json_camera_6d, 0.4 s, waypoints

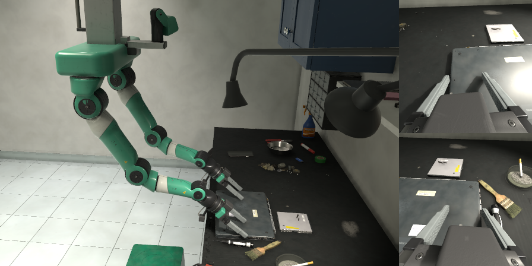R 175 373 1453, 74 63 24, -6 41 -91, 80. L 189 277 1703, 74 65 17, -4 30 -95, 80. Base. Camera 1652, 3 -93 -36
{"right": {"position": [0.175, 0.373, 1.453], "rotation": [0.670, -0.659, -0.343, -0.059, 0.413, -0.909], "gripper": 0.080}, "left": {"position": [0.189, 0.277, 1.703], "rotation": [0.676, -0.693, -0.250, -0.043, 0.302, -0.952], "gripper": 0.080}, "base": [0.000, 0.000, 0.000]}

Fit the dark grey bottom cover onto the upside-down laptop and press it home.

{"right": {"position": [0.174, 0.376, 1.448], "rotation": [0.668, -0.662, -0.342, -0.046, 0.421, -0.906], "gripper": 0.080}, "left": {"position": [0.189, 0.276, 1.708], "rotation": [0.672, -0.700, -0.241, -0.047, 0.284, -0.958], "gripper": 0.080}, "base": [0.000, 0.000, 0.000]}
